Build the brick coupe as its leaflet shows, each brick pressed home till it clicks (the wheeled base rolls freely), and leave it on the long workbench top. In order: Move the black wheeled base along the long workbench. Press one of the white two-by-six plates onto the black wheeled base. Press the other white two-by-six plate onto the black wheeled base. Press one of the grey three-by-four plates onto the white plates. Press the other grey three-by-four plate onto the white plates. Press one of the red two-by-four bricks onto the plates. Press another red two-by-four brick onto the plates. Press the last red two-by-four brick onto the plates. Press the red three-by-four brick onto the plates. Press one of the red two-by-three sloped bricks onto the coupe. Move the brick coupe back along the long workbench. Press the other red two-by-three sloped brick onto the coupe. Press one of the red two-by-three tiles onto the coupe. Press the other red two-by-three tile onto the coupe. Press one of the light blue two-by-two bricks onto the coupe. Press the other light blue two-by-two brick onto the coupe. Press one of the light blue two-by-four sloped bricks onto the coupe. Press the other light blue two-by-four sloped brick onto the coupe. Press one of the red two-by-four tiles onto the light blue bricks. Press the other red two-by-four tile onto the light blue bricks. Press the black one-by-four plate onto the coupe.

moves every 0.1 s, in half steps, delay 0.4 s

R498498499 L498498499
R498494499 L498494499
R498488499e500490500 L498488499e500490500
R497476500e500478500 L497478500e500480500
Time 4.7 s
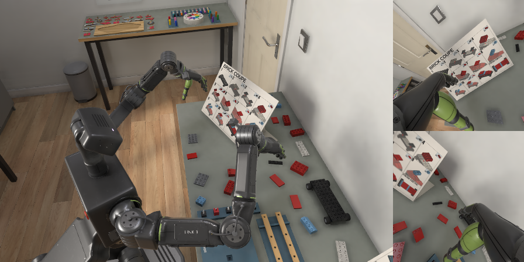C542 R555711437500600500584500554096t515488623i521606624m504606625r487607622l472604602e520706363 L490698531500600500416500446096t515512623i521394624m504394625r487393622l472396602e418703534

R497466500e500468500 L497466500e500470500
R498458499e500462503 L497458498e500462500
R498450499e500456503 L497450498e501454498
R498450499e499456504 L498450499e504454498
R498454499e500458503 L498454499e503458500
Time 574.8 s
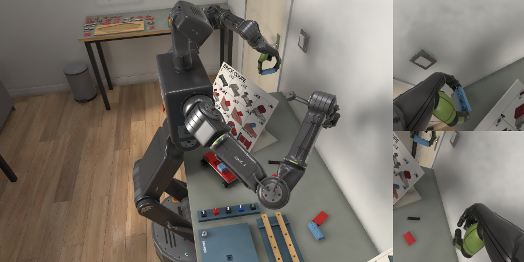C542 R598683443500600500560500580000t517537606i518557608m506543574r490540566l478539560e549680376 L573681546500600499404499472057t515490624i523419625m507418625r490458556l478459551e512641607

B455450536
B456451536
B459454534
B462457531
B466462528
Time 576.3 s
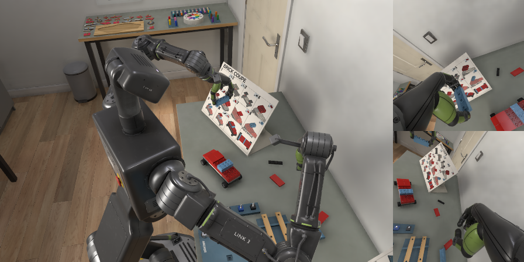C542 R575683406499600500532500595000t517537606i518557608m506543574r490540566l478539560e549680328 L518681496500600499417499444057t517490625i523419625m506419625r490457556l478459551e441642535

hold
hold
hold
L498502499
L497514488
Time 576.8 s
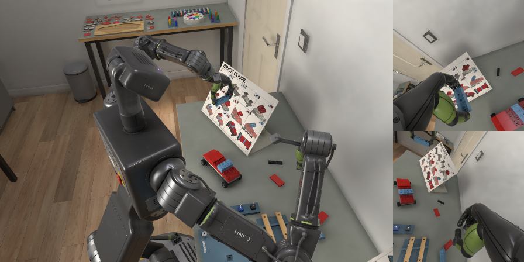C542 R575683407499600500532500595000t517537606i518557608m506543574r490540566l478539560e549680328 L519681497500600499417499444057t516491625i523419625m506419625r490457556l478459551e442642535

L495530474
L498552463
L499572459
L498586453t502452485i499525495
L496590452e550536487
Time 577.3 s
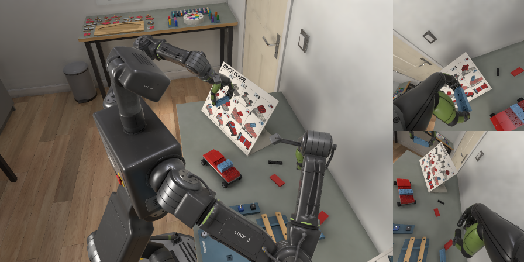C542 R575683407499600500532500595000t517537606i518557608m506543574r490540566l478539560e549680328 L519683496500600499417499444057t516491625i523419625m506419625r490457556l478459551e443642535

L498590453
L498590456
L495590456
L495588456
L497582458498498499500e545552471
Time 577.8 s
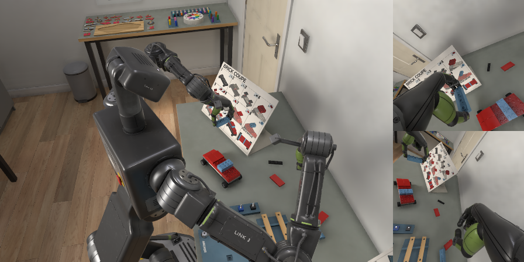C542 R575683407499600500532500595000t517537606i518557608m506543574r490540566l478539560e549680328 L519703484500600499417499444057t514491624i524419625m506418625r490457556l478459551e454650533

L496576462t506452486
L496560472
L495542486501500498500
L495522496
hold
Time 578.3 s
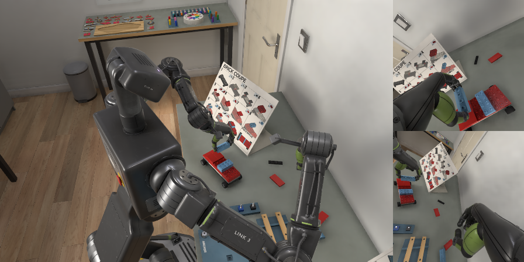C542 R575683407499600500532500595000t517537606i518557608m506543574r490540566l478539560e549680328 L519728472500600498418499443057t513491624i525419625m507418625r490457556l478459551e467665527

hold
hold
hold
L495500506
L489504512
